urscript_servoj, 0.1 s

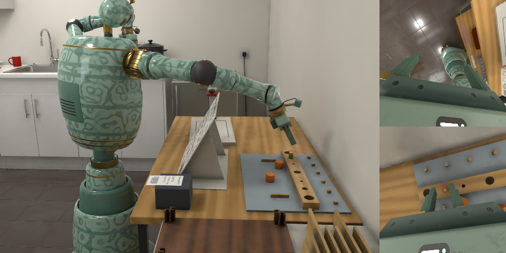R joints 65 91 -80 74 93 -54 -123, 402 -736 110, 31 -34 -89, -76 -64 -2, 31. L joints 147 60 -116 115 159 -120 91, 394 295 369, 0 0 -100, 0 -100 0, 110. Torso joints 323. Base. Camera -924 -1493 609, 68 68 -28, 70 -71 -2
servoj([1.1361, 1.5933, -1.3892, 1.3001, 1.6179, -0.9378, -2.1548]) # right
rq_move(182) # right
servoj([2.5597, 1.0511, -2.0186, 1.9990, 2.7747, -2.0869, 1.5950]) # left
rq_move(0) # left
set_torso([0.323])
set_base([0.000, 0.000, 0.0000])

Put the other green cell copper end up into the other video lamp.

servoj([1.1221, 1.5860, -1.3998, 1.2920, 1.6116, -0.9100, -2.1576]) # right
